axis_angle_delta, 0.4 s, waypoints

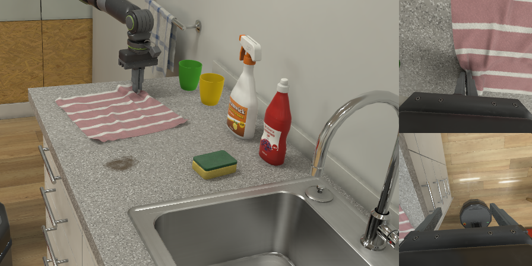R 612 114 1051, 0 0 -100, 0 -100 0, 110. L 410 623 933, 0 0 -100, 16 -99 0, 3. Camera 1968 67 1643, -79 40 -46, 41 91 9

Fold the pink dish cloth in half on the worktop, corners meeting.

right position: 0.0 -0.1 0.0; rotation: 0.65 -0.75 0.11 0.2
left position: 1.2 -6.4 5.6; rotation: -0.49 0.84 0.25 0.7; gripper: 0.0
